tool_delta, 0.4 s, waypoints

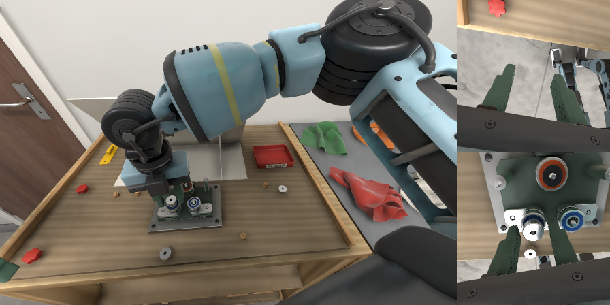R -134 331 212, 0 100 0, 97 0 23, 34. L -352 286 62, 0 100 0, 100 0 1, 45. Base. Camera 1289, 0 66 75, 100 0 0

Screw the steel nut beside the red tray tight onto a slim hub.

R500500502500500392500 L500501500500500499500 B500500500
